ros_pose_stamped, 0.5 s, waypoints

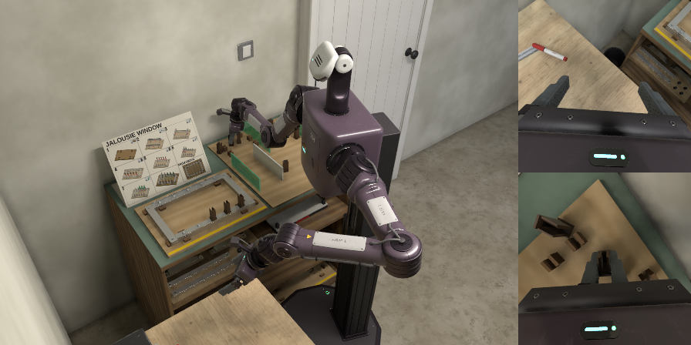R 271 -741 40, 26 -6 -96, -23 -97 0, 15. L 473 273 266, 56 -32 -77, -50 -87 0, 110. Base. Camera 599 1207 1425, -18 -76 -63, -97 25 -2
right_pose: {position: {x: 0.2710, y: -0.7410, z: 0.0399}, orientation: {x: 0.984, y: -0.117, z: 0.132, w: 0.014}}
right_gripper: {position: 0.0155}
left_pose: {position: {x: 0.4735, y: 0.2725, z: 0.2656}, orientation: {x: 0.908, y: -0.243, z: 0.330, w: 0.089}}
left_gripper: {position: 0.1100}
base: {forward: 0.0000, left: 0.0000, turn_left: 0.000}

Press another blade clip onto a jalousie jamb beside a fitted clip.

right_pose: {position: {x: 0.2716, y: -0.7407, z: 0.1176}, orientation: {x: 0.984, y: -0.117, z: 0.132, w: 0.015}}
right_gripper: {position: 0.0004}
left_pose: {position: {x: 0.4736, y: 0.2726, z: 0.2655}, orientation: {x: 0.908, y: -0.243, z: 0.330, w: 0.089}}
base: {forward: -0.0001, left: 0.0001, turn_left: 0.000}
